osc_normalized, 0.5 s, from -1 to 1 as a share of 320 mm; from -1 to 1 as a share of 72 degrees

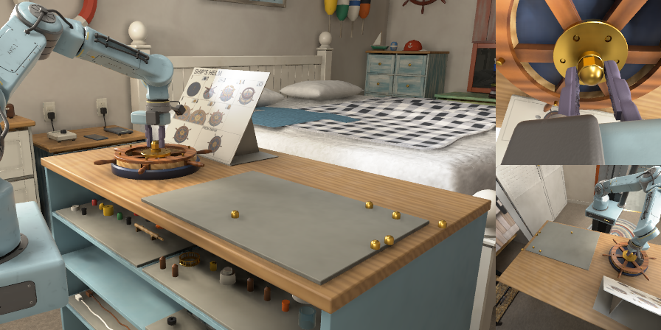R 528 403 73, 0 0 -100, -64 77 0, 27. Base. Camera 95 -767 332, 51 82 -25, 85 -53 1

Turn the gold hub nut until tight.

[0.004, -0.007, 0.000, 0.000, 0.000, 0.013, -0.16, 0.000, 0.000, 0.000]
